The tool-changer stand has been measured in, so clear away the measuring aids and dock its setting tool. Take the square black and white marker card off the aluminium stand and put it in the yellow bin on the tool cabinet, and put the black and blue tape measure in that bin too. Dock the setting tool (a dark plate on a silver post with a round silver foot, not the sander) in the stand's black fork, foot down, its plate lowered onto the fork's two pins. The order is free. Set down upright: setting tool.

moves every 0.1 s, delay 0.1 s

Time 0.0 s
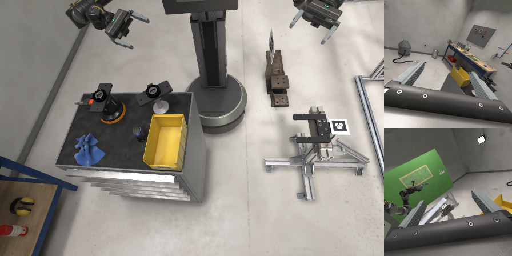C560 R430634428584507446446524419110e334656508 L578644411435507424424483563110e623688501

hold
Le504496507
Le510488517
Le515482523
Le516480524
Le515478523
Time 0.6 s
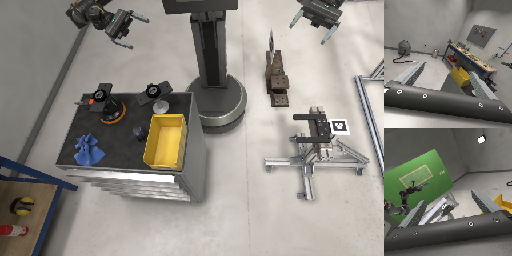C560 R430634428584507446446524419110e334656508 L578644411435507424424484563110e628682509

Le514477521
Le513476519
Le513475517
R501499500501500500500 L501501500500499500500e511477515
R504499497505499500500 L503507498503495500500e505488511
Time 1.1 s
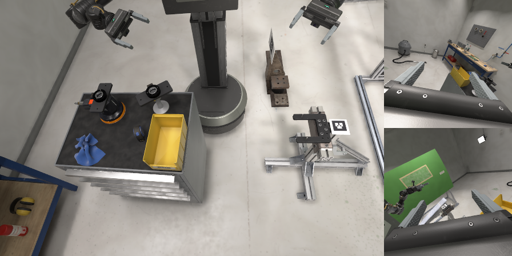C560 R430634428584507446446524419110e334656508 L578644411436507424424483563110e635669518

R508498494509498500500 L506513496505491500500e500497507
R512498491513497500500 L509519494508487500500
R515498490516496500500 L511523493509485500500
R516497489518496500500 L512524493510483500500
R516497489519496500500 L513526494510483499500
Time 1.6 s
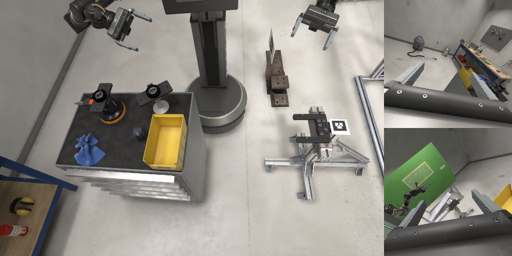C560 R436633423587518454451543424110e338654492 L583654408455518413412476541110e635668521

R516496489519496500500 L512526494511483499500
R516497489518496500500 L512525494511483499500
R517496489518496500500 L513525495510482500500
R517496489519496500500 L513526495510482500500
R516496489519496500500 L512526495511483499500
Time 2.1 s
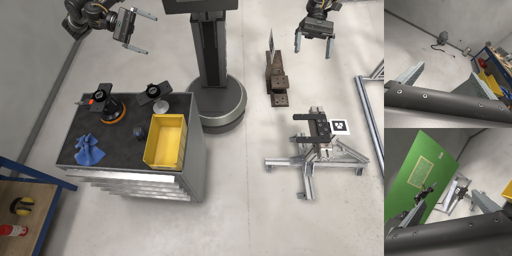C560 R445631417590530469457567440110e346648472 L589667405483536408404473507110e638664516

R516496489518496500500 L512525495511483499500
R516496489518497500500 L512525496511483500500
R516495490518497499500 L512525496510483500500
R515495490517496499500 L512524497510484499500
R514496491516496500500 L512522498510484499500
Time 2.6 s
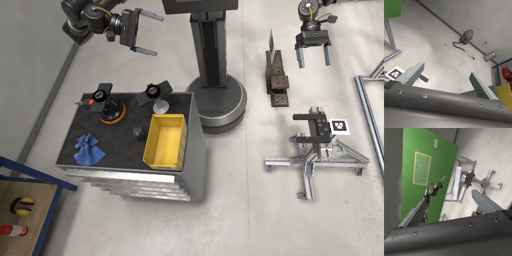C560 R453629412592536486461584462110e356642457 L596681403510552415407475473110e645638496

R513496491515497500500 L511522498510484499500e480401410
R512496491515497500500 L509522497509485500500e460418403
R511496492514497499500 L508524497510485500500e442437401
R509497493511498500500e509487490 L512523497511484500500e432452411
R507497496507499500500e503486496 L512523498511482499500e432470424
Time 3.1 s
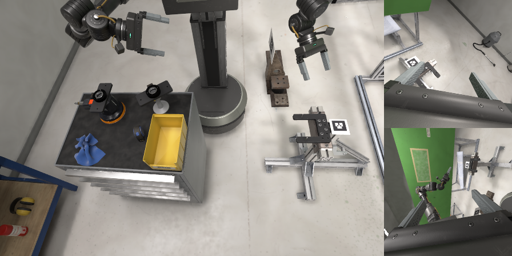C560 R460627407593537502464592484110e364636449 L602694401534566434420484443110e624600451

R503498499503499500500 L512523499511482499500e447490446
L512523500511482499500e463504464
L511523500511482500500
L509521500509485500500
L507516500508488500500
